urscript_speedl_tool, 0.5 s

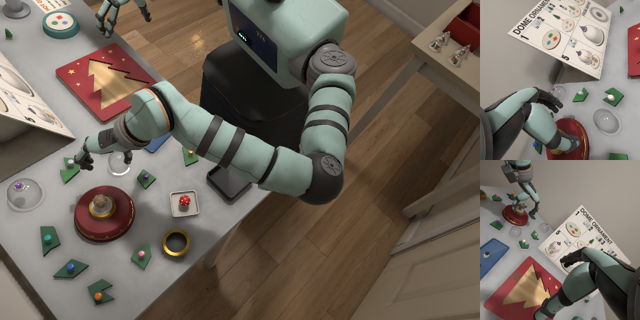R -139 527 613, 0 100 0, -76 0 -65, 81, tips 13 -10 103, 18 89 104, 3 90 105. L -138 619 329, 0 100 0, 98 0 18, 56, tips 13 -5 104, 18 -73 105, 3 -74 105. Base. Camera 725, 17 85 50, 98 -20 0

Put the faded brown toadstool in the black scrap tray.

speedl(in_tool([0.000, 0.000, 0.000, 0.00, 0.00, 0.00]), a=5) # right
rq_move(0) # right
set_thumb([0.000, 0.000, 0.000]) # right
set_index([0.000, 0.000, 0.000]) # right
set_middle([0.000, 0.000, 0.000]) # right
speedl(in_tool([-0.082, -0.022, -0.013, 0.00, 0.00, 0.00]), a=5) # left
rq_move(77) # left
set_thumb([0.000, 0.000, 0.000]) # left
set_index([0.000, 0.000, 0.000]) # left
set_middle([0.000, 0.000, 0.000]) # left
set_base([0.000, 0.000, 0.000])
